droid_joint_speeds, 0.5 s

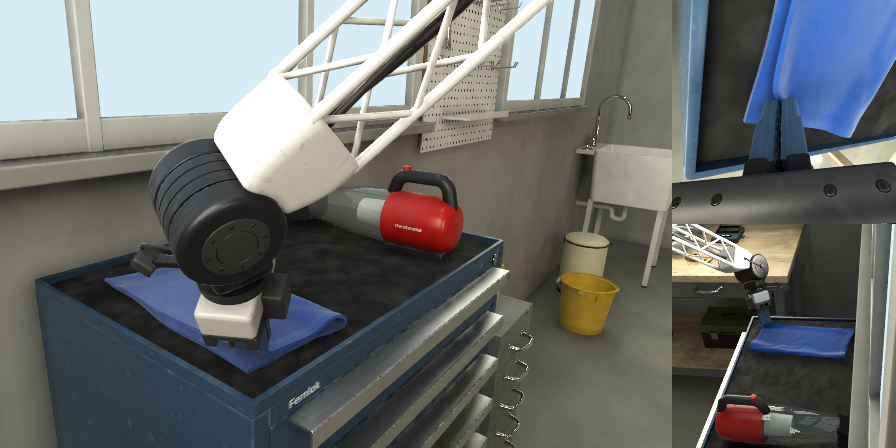R joints -46 4 21 107 -33 61 35, 557 428 995, 25 -43 -87, 44 -75 49, 2. Camera 191 769 1267, 58 -77 -28, -79 -61 3

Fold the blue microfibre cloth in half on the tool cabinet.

[0.00, 0.00, 0.00, 0.00, -0.01, 0.01, 0.01, 0.74]
